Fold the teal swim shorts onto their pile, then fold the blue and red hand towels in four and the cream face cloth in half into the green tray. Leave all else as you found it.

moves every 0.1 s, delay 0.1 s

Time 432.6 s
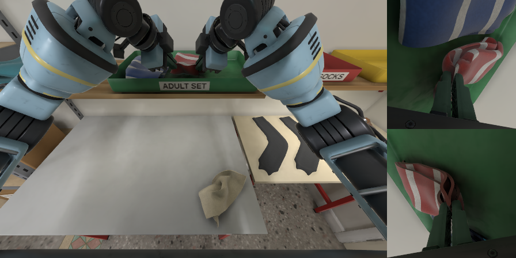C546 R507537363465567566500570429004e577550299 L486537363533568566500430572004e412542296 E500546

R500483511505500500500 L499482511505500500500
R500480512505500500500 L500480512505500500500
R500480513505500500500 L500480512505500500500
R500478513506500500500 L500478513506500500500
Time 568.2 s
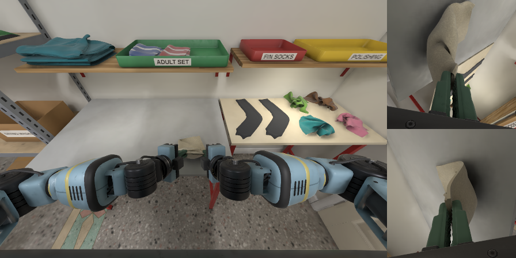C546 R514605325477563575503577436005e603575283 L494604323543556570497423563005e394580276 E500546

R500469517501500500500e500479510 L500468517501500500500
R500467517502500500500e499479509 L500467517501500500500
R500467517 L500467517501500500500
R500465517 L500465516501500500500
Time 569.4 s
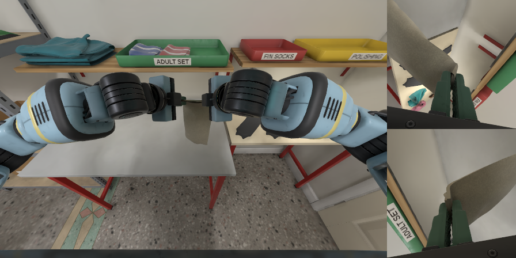C546 R514558346477558578503581441005e600549293 L494557344543552574497419559005e397553288 E500546

R500462514 L499461514502500500500
R500462513502500500500 L499462513502500500500
R500461513 L499462513502500500500
R500461513503501500500 L499461512502500500500
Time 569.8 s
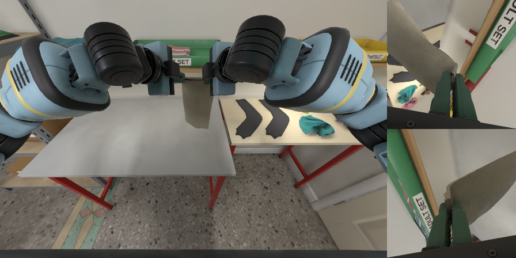C546 R514542352477556579503582443005e597540294 L494541350543550575497418557005e400544291 E500546

R499461512 L499461512502500500500e507477503
R500462512503500500500 L499462512502500500500e507476502
R500463512503500500500 L499462511502500500500
R500463511 L499462510503500500500
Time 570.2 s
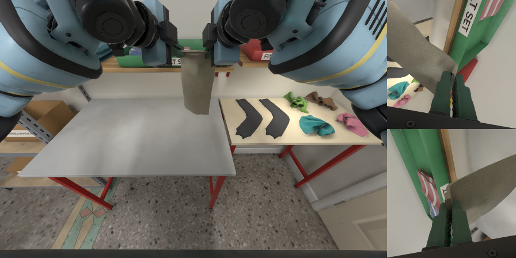C546 R514525357477553581503584446005e593531295 L493524356543548576497416554005e404534292 E500546

R499463510502500500500 L499464510
R500464509503500500500e491479498 L499465509502499500500
R500465508503500500500e492478497 L500465508502499500500
R500466506503500501500 L500466506502500500500
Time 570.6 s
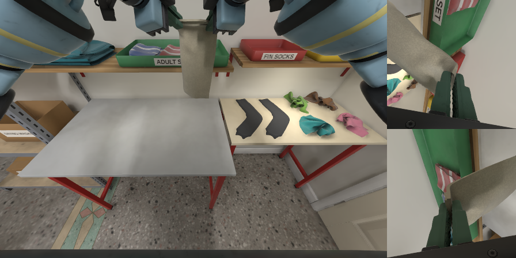C546 R513509361477551583503585448005e588522295 L493508360543546578497415552005e409526293 E500546

R500466505 L500466505502500500500
R500468504502500500500 L499468504502500500500
R500468502 L500468502502500500500
R500470502502500500500 L499470502
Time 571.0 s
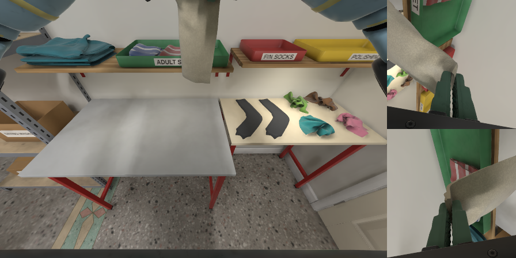C546 R513495363476549584503587450005e584514294 L493494362543544579497413550005e414518293 E500546

R500471502 L500471502502500500500
R500472501502500500500 L500472502
R500473501 L500473501
R500475501502501500500 L500474500502499500500
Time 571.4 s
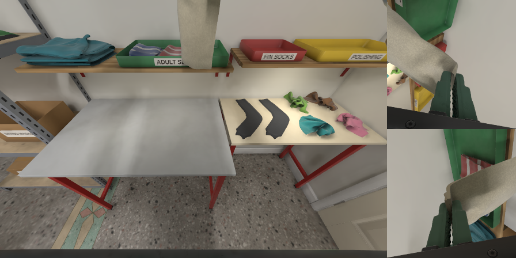C546 R513482364476548584503587451005e579507292 L493481363543543579498412548005e419511292 E500546

R500477501 L500478500
R500485500502500500500 L499486500501500500500
hold
hold
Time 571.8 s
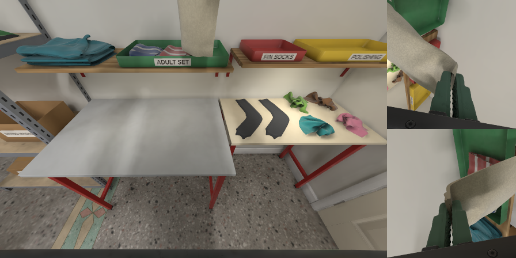C546 R513474364476546585503588453005e575502290 L493473363543541580498412547005e423505291 E500546

L500501501
hold
hold
hold
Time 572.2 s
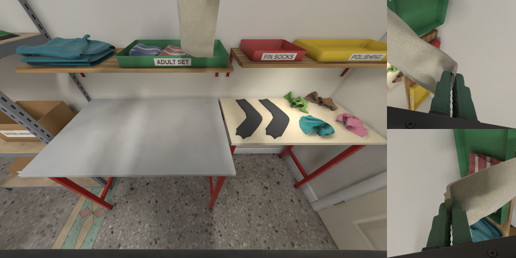C546 R513474364476546585502588453005e575502290 L493474363543541580497412547005e422505291 E500546

hold
hold
hold
hold
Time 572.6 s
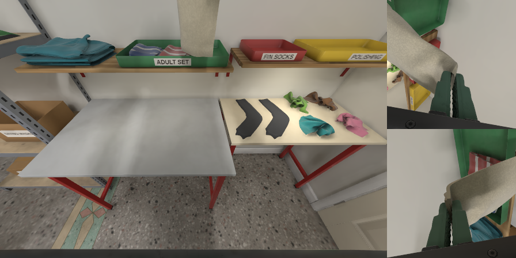C546 R513474364476546585502588453005e575502290 L493474363543541580497412547005e422505291 E500546

B506499500
B519496500
B534492500
B545490500
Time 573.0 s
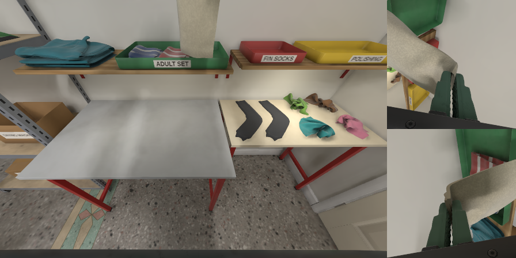C545 R513474364476546586503589454005e575502290 L493473363543541581497411546005e422506290 E500546

B549489499
B545490499
B532493500
B516497500
